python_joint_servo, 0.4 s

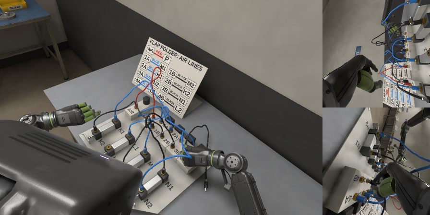R joints 10 43 -10 108 93 -64 -120, 465 -191 98, 74 34 -59, -42 91 0, 2, tips 16 33 124, 16 57 125, 7 45 63, -10 43 56, -22 42 51. L joints 16 61 -26 107 -30 31 37, 503 199 206, 84 -42 -35, 24 85 -47, 17, tips 15 -24 125, 15 -70 125, 7 -44 74, -10 -40 66, -21 -39 59. Torso joints 460. Base. Camera -16 -129 826, 70 8 -71, 17 -98 6
right.servo_j([0.169, 0.746, -0.173, 1.881, 1.615, -1.112, -2.088])
right.gripper.move(0.002)
right.move_thumb(0.016, 0.033, 0.124)
right.move_index(0.016, 0.057, 0.125)
right.move_middle(0.007, 0.045, 0.063)
right.move_ring(-0.010, 0.043, 0.056)
right.move_little(-0.022, 0.042, 0.051)
left.servo_j([0.287, 1.073, -0.455, 1.868, -0.520, 0.543, 0.653])
left.gripper.move(0.017)
left.move_thumb(0.015, -0.024, 0.125)
left.move_index(0.015, -0.070, 0.125)
left.move_middle(0.007, -0.044, 0.074)
left.move_ring(-0.010, -0.040, 0.066)
left.move_little(-0.021, -0.039, 0.059)
torso.move(0.460)
base.move(0.000, 0.000, 0.000)

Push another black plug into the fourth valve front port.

right.gripper.move(0.000)
right.move_thumb(0.016, 0.047, 0.119)
right.move_index(0.019, 0.043, 0.120)
right.move_ring(-0.011, 0.042, 0.056)
right.move_little(-0.021, 0.041, 0.051)
